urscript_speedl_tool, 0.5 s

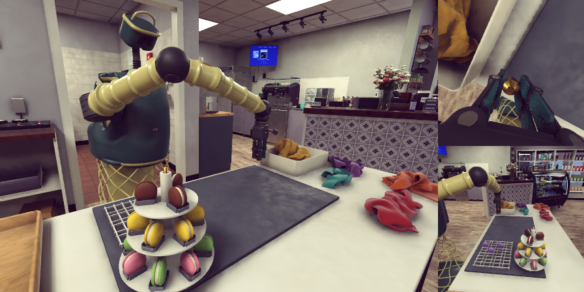R 210 299 1029, 0 100 0, -62 0 -79, 27. Camera 1180, 1 24 97, 100 -2 0

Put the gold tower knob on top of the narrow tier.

speedl(in_tool([0.023, 0.106, -0.048, 0.00, 0.00, -0.45]), a=5)
rq_move(255)
